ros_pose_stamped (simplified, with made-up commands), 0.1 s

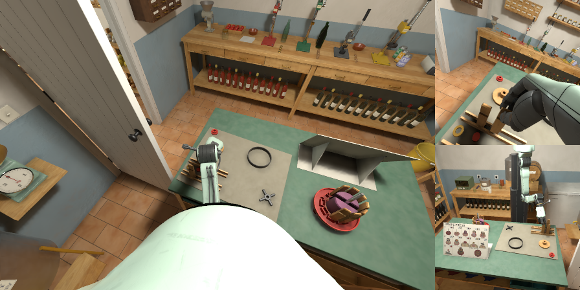R 588 68 164, 11 24 -97, 92 -40 1, 3, tips 19 43 148, 31 65 150, 8 66 150, -13 50 69. Base. Camera 104 2 895, 59 2 -80, 3 -100 0
pose: {position: {x: 0.5876, y: 0.0682, z: 0.1636}, orientation: {x: -0.830, y: -0.542, z: -0.111, w: 0.069}}
gripper: {position: 0.0032}
thumb: {thumb_x: 0.0194, thumb_y: 0.0433, thumb_z: 0.1483}
index: {index_x: 0.0309, index_y: 0.0650, index_z: 0.1502}
middle: {middle_x: 0.0077, middle_y: 0.0661, middle_z: 0.1499}
ring: {ring_x: -0.0133, ring_y: 0.0505, ring_z: 0.0685}
base: {forward: 0.0000, left: 0.0000, turn_left: 0.000}

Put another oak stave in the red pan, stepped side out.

pose: {position: {x: 0.5876, y: 0.0682, z: 0.1745}, orientation: {x: -0.830, y: -0.542, z: -0.110, w: 0.070}}
gripper: {position: 0.0000}
thumb: {thumb_x: 0.0224, thumb_y: 0.0679, thumb_z: 0.1392}
index: {index_x: 0.0280, index_y: 0.0522, index_z: 0.1451}
middle: {middle_x: 0.0074, middle_y: 0.0545, middle_z: 0.1445}
ring: {ring_x: -0.0133, ring_y: 0.0520, ring_z: 0.0679}
base: {forward: -0.0001, left: 0.0000, turn_left: 0.000}
